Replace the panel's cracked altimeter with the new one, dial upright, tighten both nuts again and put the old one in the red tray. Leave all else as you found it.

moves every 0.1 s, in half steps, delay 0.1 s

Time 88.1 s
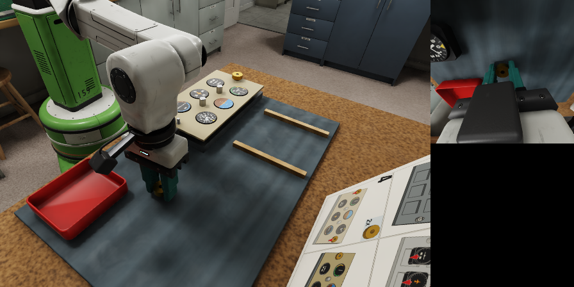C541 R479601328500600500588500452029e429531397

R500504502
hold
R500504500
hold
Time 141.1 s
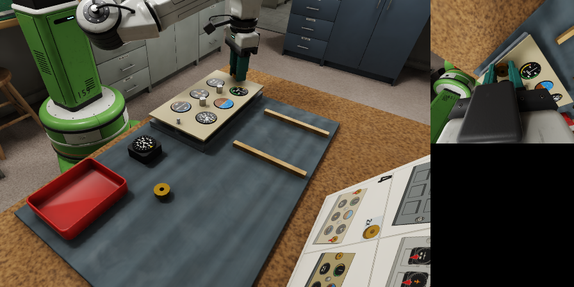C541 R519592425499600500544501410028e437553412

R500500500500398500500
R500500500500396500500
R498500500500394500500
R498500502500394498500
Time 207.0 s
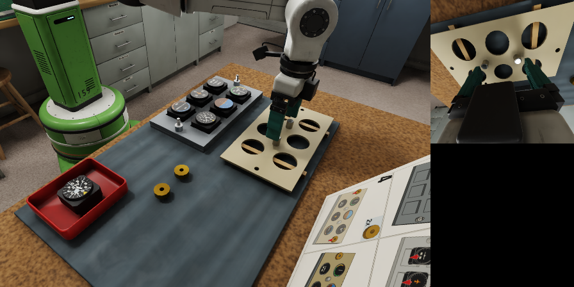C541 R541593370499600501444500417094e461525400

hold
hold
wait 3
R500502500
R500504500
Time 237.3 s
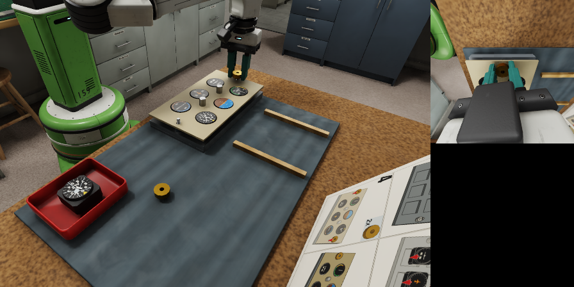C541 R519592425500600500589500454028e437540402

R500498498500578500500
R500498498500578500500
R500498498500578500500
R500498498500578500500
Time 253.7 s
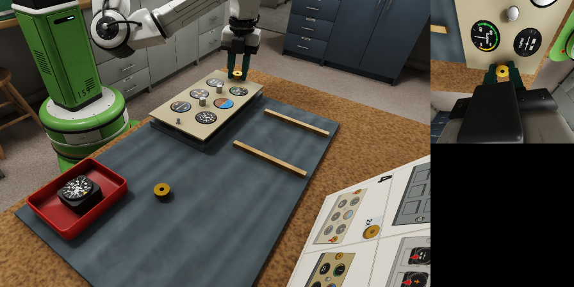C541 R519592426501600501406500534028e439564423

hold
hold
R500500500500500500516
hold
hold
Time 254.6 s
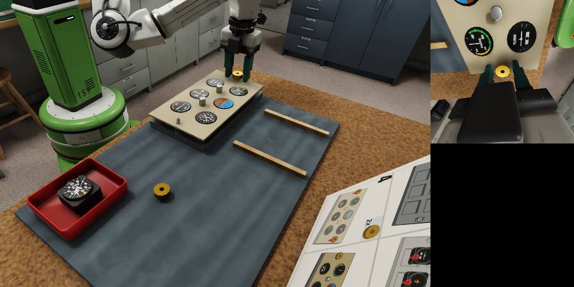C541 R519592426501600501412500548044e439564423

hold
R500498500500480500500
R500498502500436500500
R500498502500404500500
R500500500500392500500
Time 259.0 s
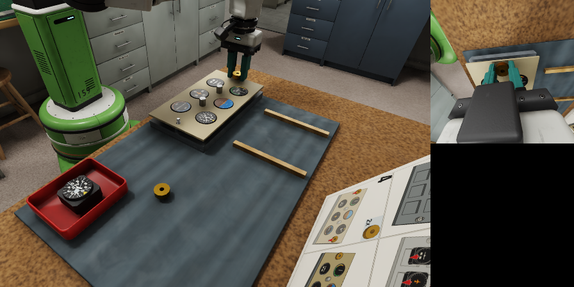C541 R519592425499600499585501448028e439528396

R500500500500578500500
R500498500500580500500
R500498500500580500500
R500498500500580500500
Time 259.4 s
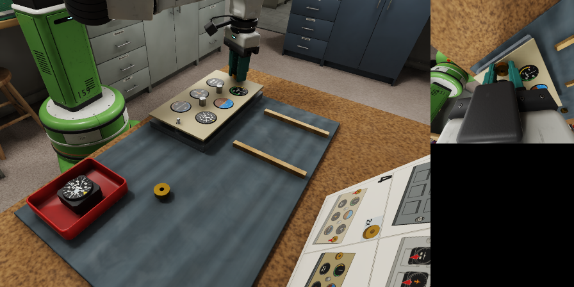C541 R519592425498600500545501410028e438536399

R500498500500580500500
R500498500500580500500
R500498500498580500500
R500498500498580500500
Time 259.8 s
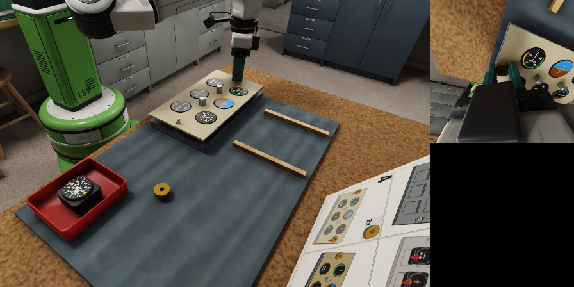C541 R518592425498600501487500401028e437544405

R500498500500580500500
R500498500500580500500
R500498500498582500500
R500498500498582500500
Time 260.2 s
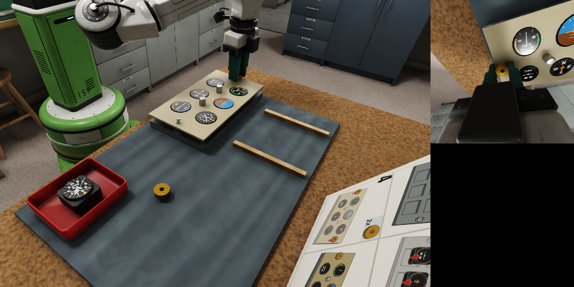C541 R519592426499600501433500426028e437553412

R500498500500580500500
R500498500500580500500
R500498500500580500500
R500498500500580500500
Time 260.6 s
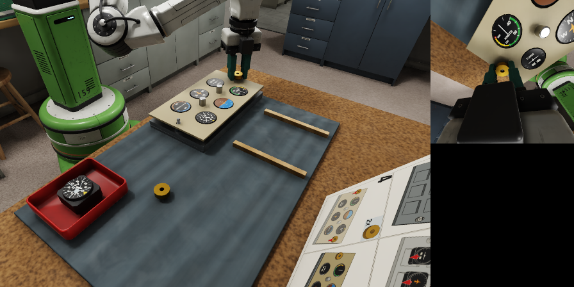C541 R519592426500600502403500477028e439562421

R500498500498580500500
R500498500498580500500
R500498500500562500500
R500498500500530500500
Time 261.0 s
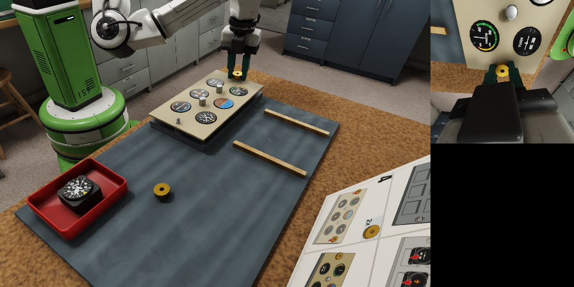C541 R519592426501600501407500536028e439564423

hold
hold
R500500500500500500516
hold
hold
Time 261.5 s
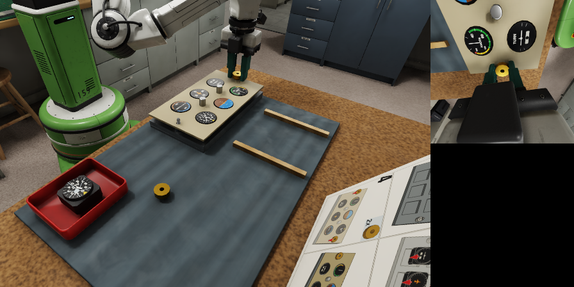C541 R519592426501600501412500548028e439564423

hold
hold
hold
hold
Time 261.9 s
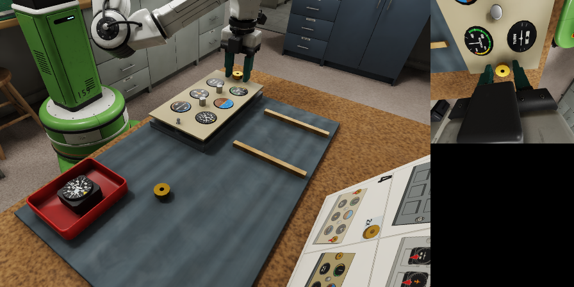C541 R519592426501600501412500548044e439564423

R500498500500476500500
R500498500500432500500
R498498500500402500500
R498500500500392500500
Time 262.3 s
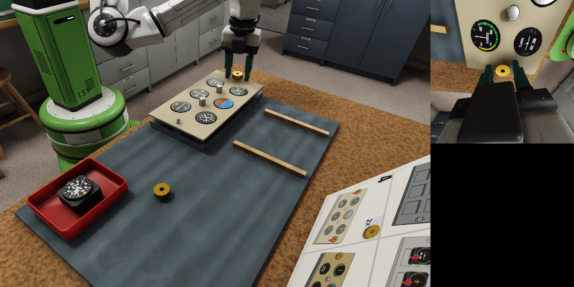C541 R519592426500600501402500517044e439562420

R500500500500390500500
R500498500502390500500
R500498502502390500500
R500500502500390500500
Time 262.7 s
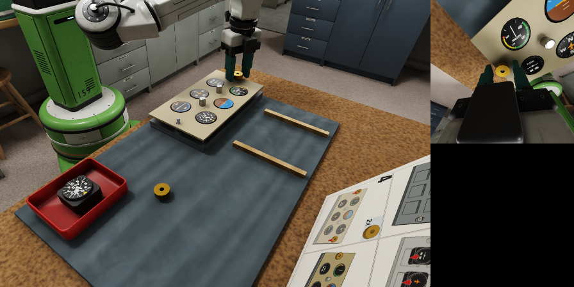C541 R519592426499600501420500440044e437553411

R500500500500390500500
R498498498502392500500
R500498498502392500500
R500498500500390500500
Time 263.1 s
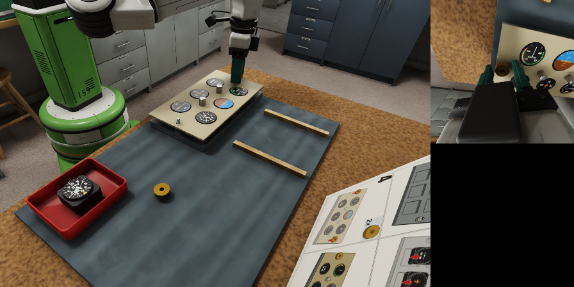C541 R519592425498600500488500401044e437543404

R500498502500390500500
R500498500500390500500
R500500500500390500500
R500500500500402500500
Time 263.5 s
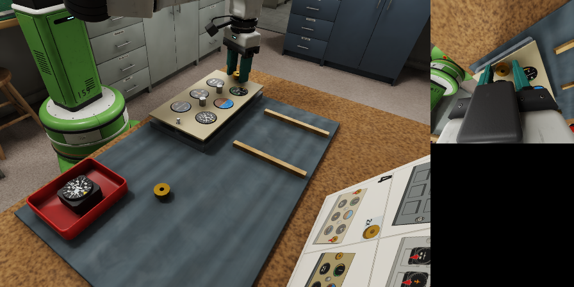C541 R519592425498600499565500424044e439533398

R500500500502440500500
hold
hold
hold
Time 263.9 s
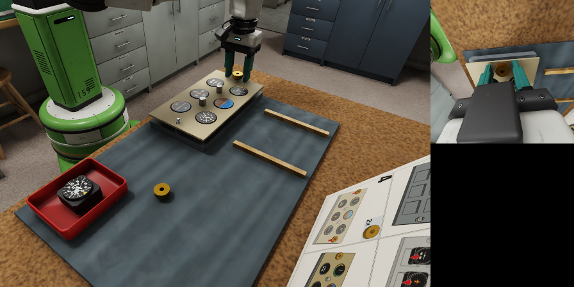C541 R519592425499600499588501452044e440527395

hold
R500498500500500500493
hold
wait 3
R500500500500500500493
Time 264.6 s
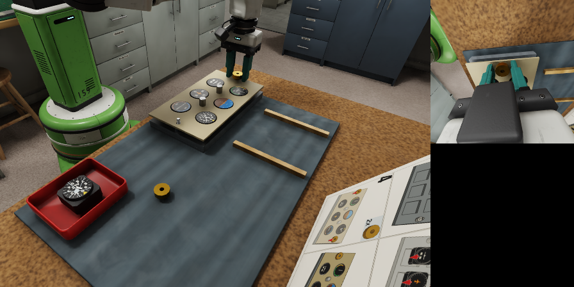C541 R519592425499600499588501452037e440527396

hold
R500500500500500500493
hold
hold
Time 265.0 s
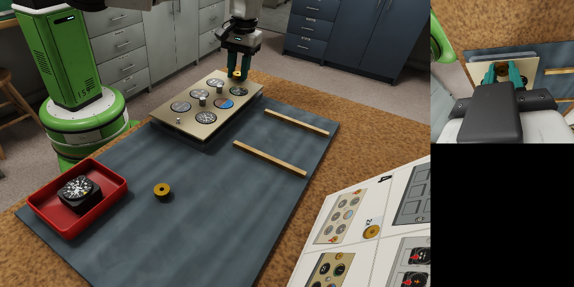C541 R519592425499600499588501452028e440527396

hold
R500498500498500500493
R500498500498500500504
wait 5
R500498500500508500500
R500500500500536500500
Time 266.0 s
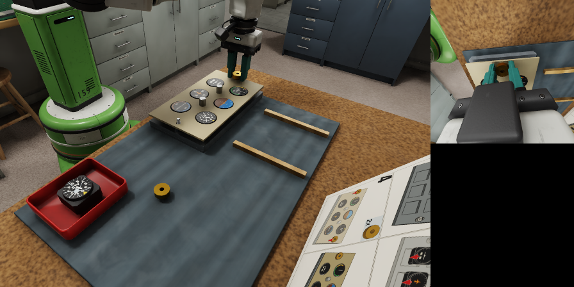C541 R519592425499600499588501452028e440527396

R500500500500566500500
R500500500500578500500
R500498500500580500500
R500498500500580500500
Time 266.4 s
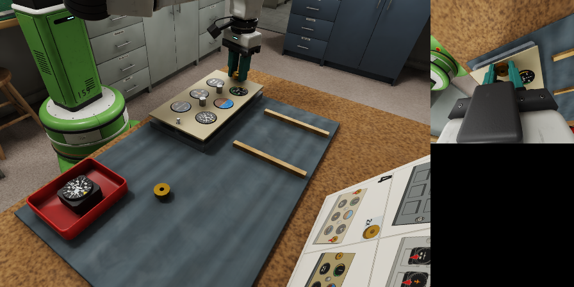C541 R519592425498600499562500422028e439533398

R500498500500580500500
R500498500500580500500
R500498500498580500500
R500498500498580500500
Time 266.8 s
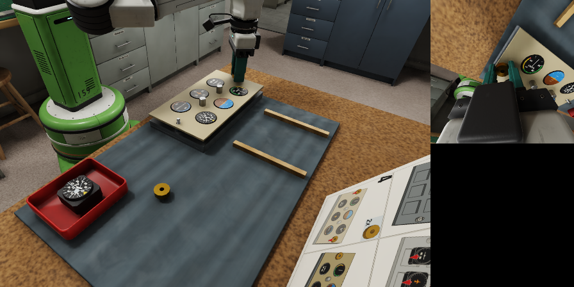C541 R519592425498600500507500400028e438541403

R500498500500580500500
R500498500500580500500
R500498500498580500500
R500498500498580500500
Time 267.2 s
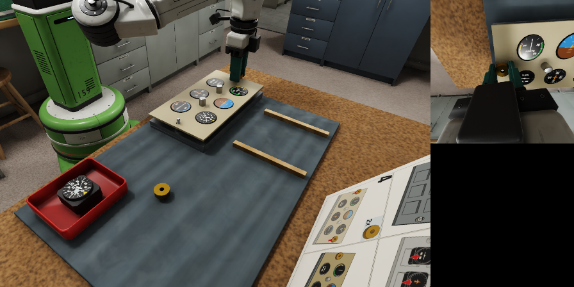C541 R519592426498600501450500414028e437550409

R498498500500580500500
R498498500500580500500
R498498500500580500500
R500498500500580500500
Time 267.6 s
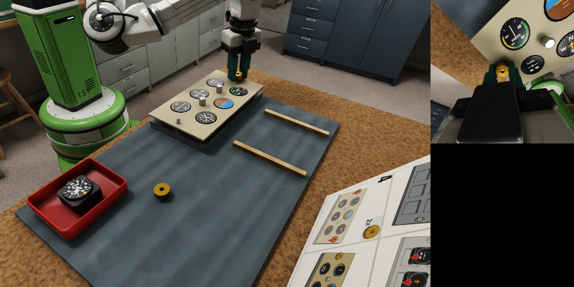C541 R519592426499600502410500457028e438559418

R500498500498580500500
R500498500498580500500
R500498498500580500500
R500498498500574500500
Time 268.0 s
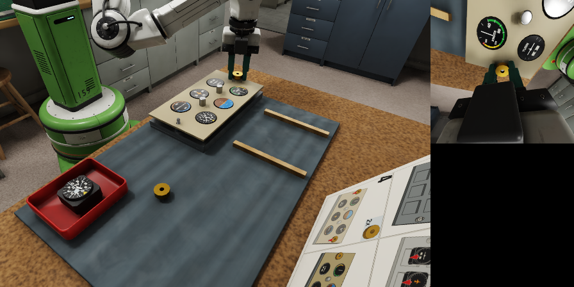C541 R519592426500600501401500515028e439564423

R500498498500544500500
R500498500500516500500
hold
hold
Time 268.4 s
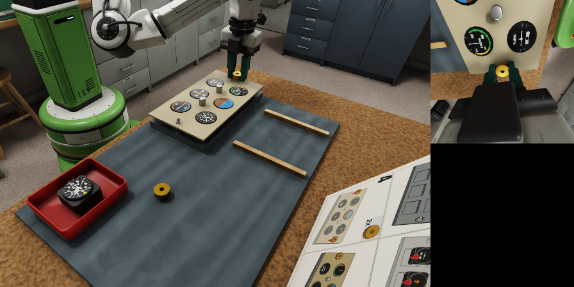C541 R519592426501600501412500548028e439564423

R500500500500500500516
hold
hold
hold
hold
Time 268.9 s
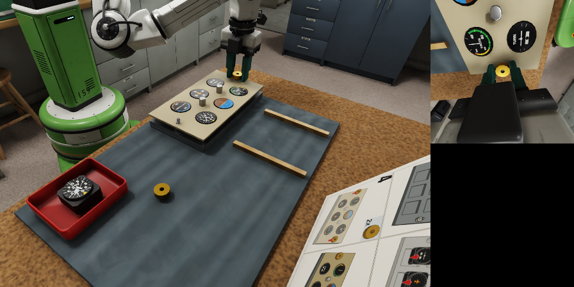C541 R519592426501600501413500549039e439564423

hold
hold
R500498500500490500500
R500498500500450500500
R500500502500410500500
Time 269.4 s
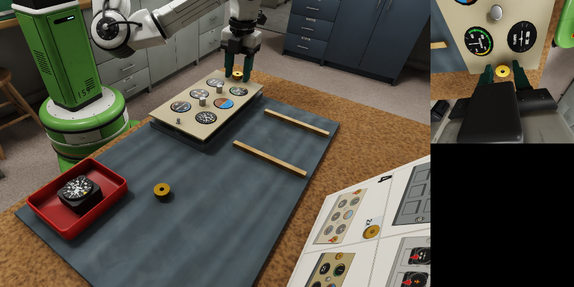C541 R519592426501600501411500546044e439564423

R498500502500394500500
R498498502500392500500
R500498500502390500500
R500500500502390500500
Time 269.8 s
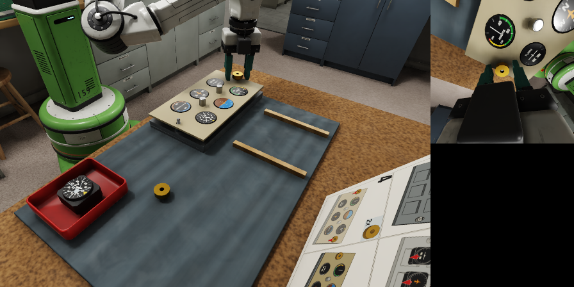C541 R519592426500600501403500476044e437556414

R500500500500390500500
R498498500500390500500
R500498500500390500500
R500498500500392500500
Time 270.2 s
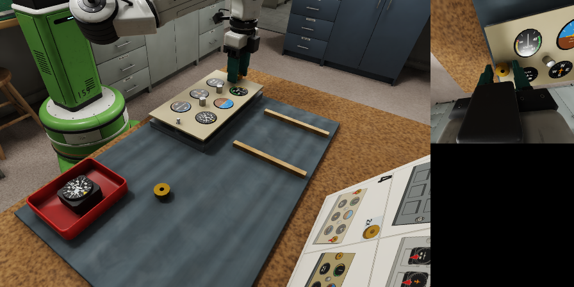C541 R519592426498600500452500413044e437546406

R500498500502392500500
R500500500502390500500
R500500500500390500500
R500498500500390500500
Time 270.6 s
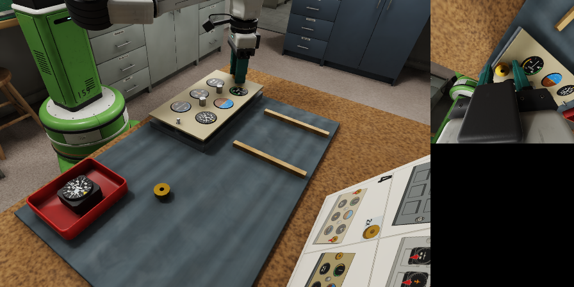C541 R519592425498600500530500405044e438536400

R500498500500392500500
R500500498500424500500
R498500498500466500500
hold
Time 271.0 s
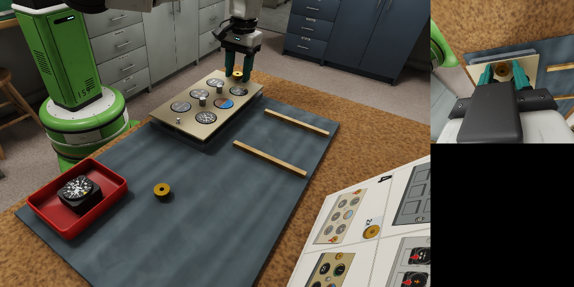C541 R519592425499600498586500449044e439528396

hold
R500498500
hold
hold
R500500502500500500493
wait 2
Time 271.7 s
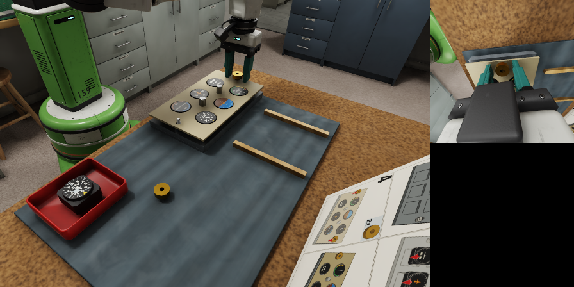C541 R519592425499600499588500452044e439527396

hold
R500498500500500500493
hold
R500500500500500500493
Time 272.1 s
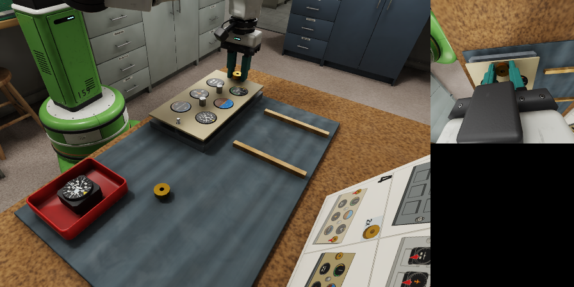C541 R519592425499600499588500452030e439527396

R500500500
hold
hold
R500500500500500500493
R500500500500500500504
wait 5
R500500500500510500500
R500500500500540500500
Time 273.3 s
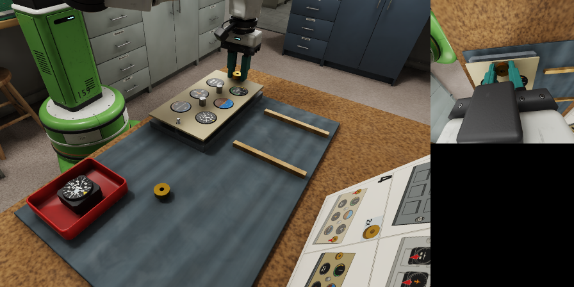C541 R519592425499600499587500451028e439527396

R500500500500568500500
R500500500500580500500
R500500500500580500500
R498498500500580500500
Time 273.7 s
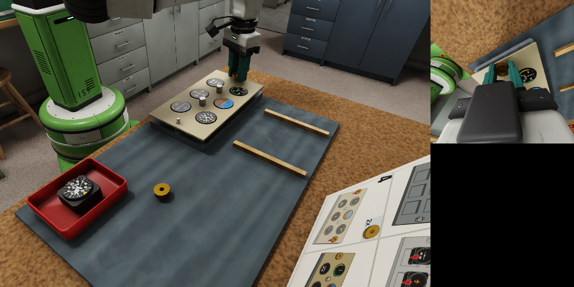C541 R519592425498600499554500416028e438533398

R498498500500580500500
R498498500500580500500
R500498500500580500500
R500498500500580500500
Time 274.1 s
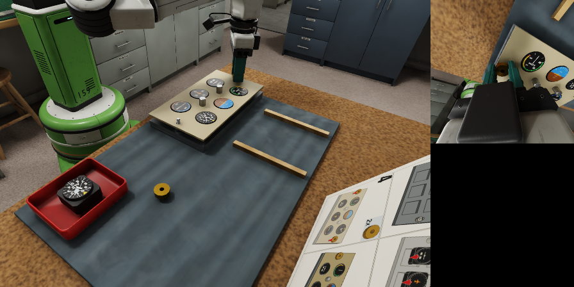C541 R519592425498600500497500400028e437542403

R500498500500580500500
R500498500500580500500
R500498500500580500500
R500498500500580500500
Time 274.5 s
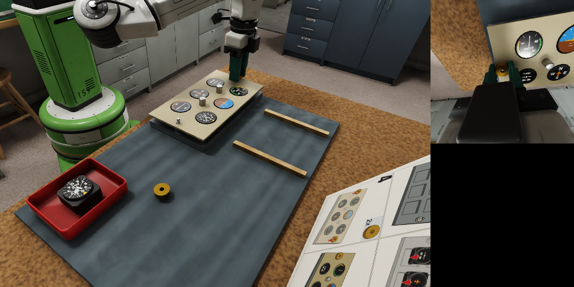C541 R519592426499600501441500419028e437551410

R500498500500580500500
R500498500500580500500
R500498500500580500500
R500498500500580500500
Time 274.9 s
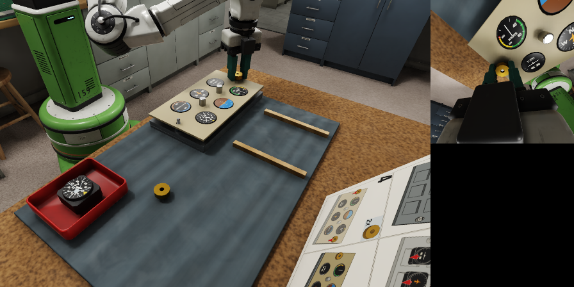C541 R519592426499600502406500466028e438560418

R500498500500580500500
R500498500500580500500
R500498498500580500500
R500498500500570500500
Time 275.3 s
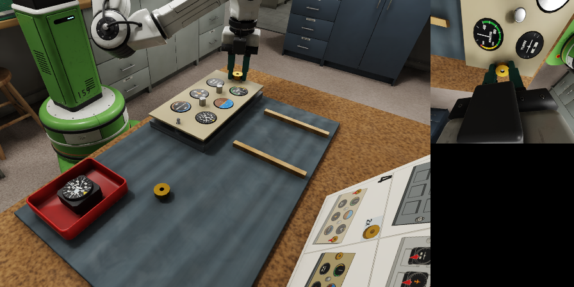C541 R519592426500600502403500525028e439564423

R500498500500542500500
hold
hold
R500500500500500500516
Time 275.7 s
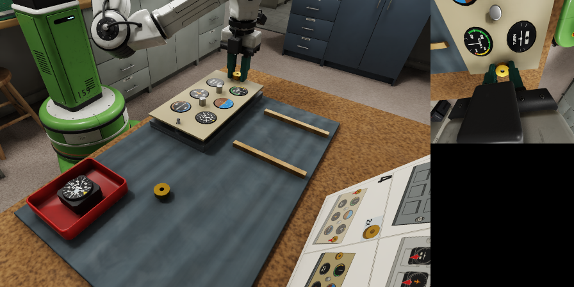C541 R519592426501600502413500549028e439564423

hold
hold
hold
hold
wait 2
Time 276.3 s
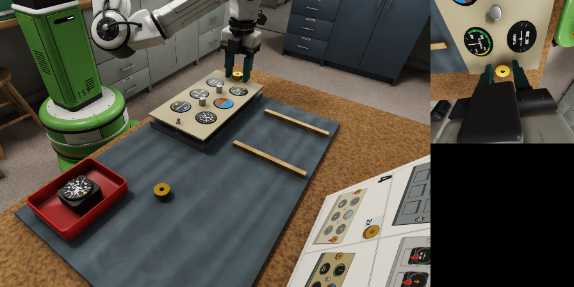C541 R519592426501600502413500549044e439564423

hold
R500498500500486500500
R500498500500446500500
R498498502500408500500
R498500502500392500500
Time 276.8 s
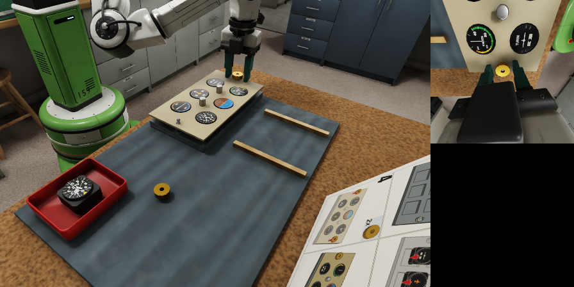C541 R519592426501600502406500533044e439563421

R500500500500390500500
R500500500502392500500
R500498500502392500500
R498498500500390500500
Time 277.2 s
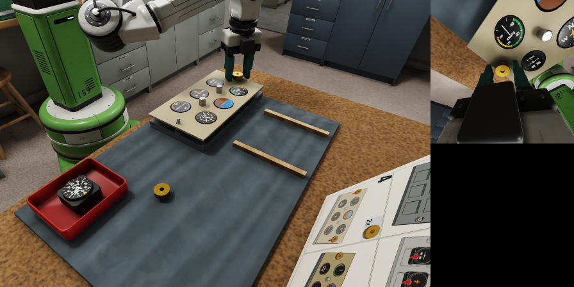C541 R519592426499600502411500455044e437554412

R498498500500390500500
R500500500500390500500
R500500500500390500500
R500498500502390500500
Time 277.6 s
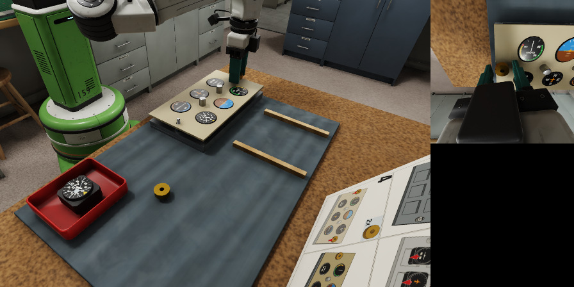C541 R519592425498600500472500404044e437544404

R500498500502392500500
R500500500500392500500
R500498500500390500500
R500498500500392500500
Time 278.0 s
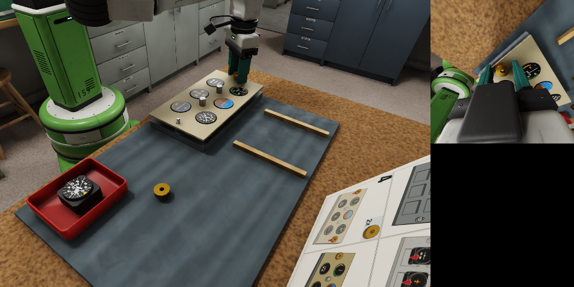C541 R519592425498600499550500413044e438534399

R500498500500428500500
R500500500500470500500
R500500500
hold
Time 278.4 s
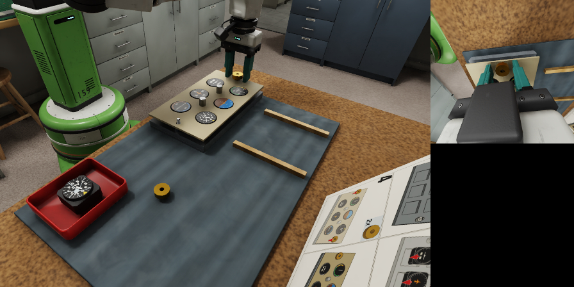C541 R519592425499600498587500451044e440528396

hold
hold
R498500500500500500493
hold
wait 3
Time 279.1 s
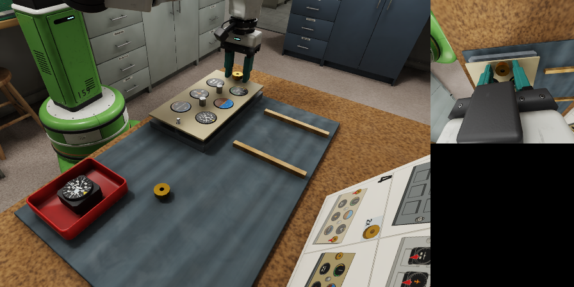C541 R519592425499600498587500452044e439528396

R500498500500502500493
hold
R500500502500500500493
hold
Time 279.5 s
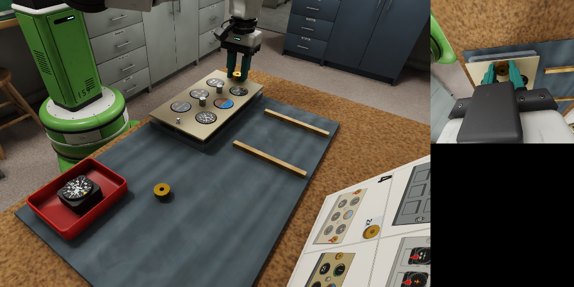C541 R519592425499600498587500451030e439528396

hold
hold
R500500500500500500493
R500500500500500500504
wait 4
R500500500500512500500
R500500502500542500500
R500500502500568500500
